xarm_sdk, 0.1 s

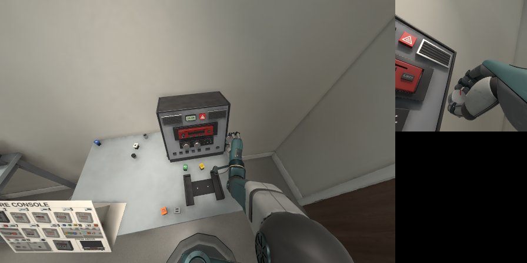R 30 660 237, -22 83 -51, 28 55 79, 27, tips 15 25 124, 22 65 125, 4 68 125. Base. Head 99 51. Camera -71 248 784, -9 62 -78, 99 15 0
arm.set_servo_cartesian([30.2, 660.4, 236.6, 122.8, -20.8, -178.2])
arm.set_gripper_position(239)
arm.move_thumb(15.5, 24.7, 124.0)
arm.move_index(22.1, 65.4, 124.7)
arm.move_middle(3.5, 68.1, 125.0)
base.move(0.0, 0.0, 0.0)
head.move(98.5, 51.1)

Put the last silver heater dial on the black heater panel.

arm.set_servo_cartesian([-20.8, 648.0, 205.9, 112.2, -22.2, -169.8])
arm.set_gripper_position(110)
arm.move_thumb(17.0, 46.1, 117.2)
arm.move_index(20.5, 53.6, 120.9)
arm.move_middle(4.7, 59.4, 122.1)
base.move(0.1, 0.0, 0.0)
